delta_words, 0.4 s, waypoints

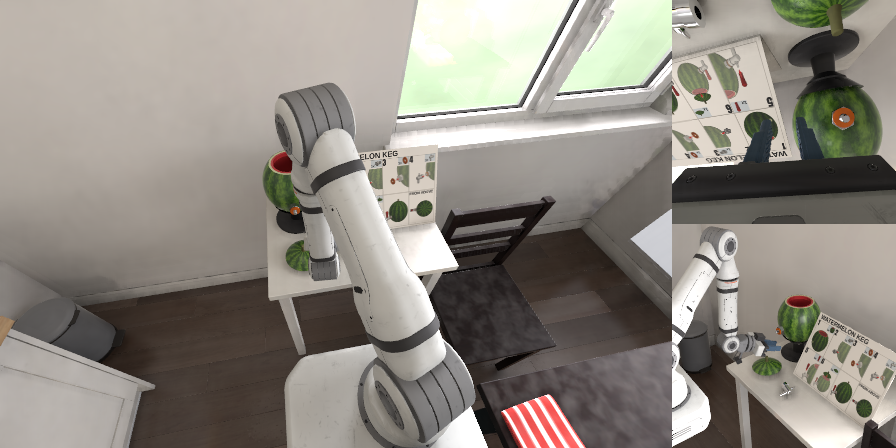R -39 672 560, -5 40 91, -100 -6 -3, 29. Base. Head -10 50. Camera 837, 0 77 64, 100 0 0

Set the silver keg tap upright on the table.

R right 85 down 35 away 21 tipnear 20 cw 20 tipleft 8 open 3 B500500500
